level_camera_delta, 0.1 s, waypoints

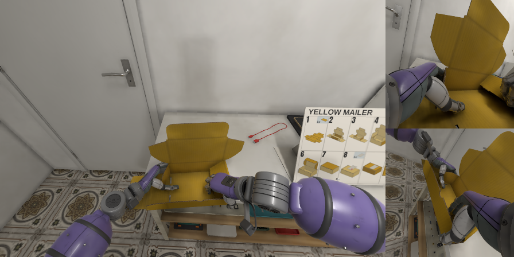R 90 508 216, 5 100 5, -74 0 68, 62, tips 15 8 124, 21 85 126, 4 85 125, -12 86 122. L -73 537 310, 84 52 18, 1 32 -95, 62, tips 27 -9 125, 21 -86 126, 4 -86 125, -12 -84 122. Base. Camera 1315, 0 66 75, 100 0 0

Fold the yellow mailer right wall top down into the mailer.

R507500509501500500501t500500500i500500500m500500500r500499500 L501507498499500501509t488509500i500501500m500500500r499504500 B500500500
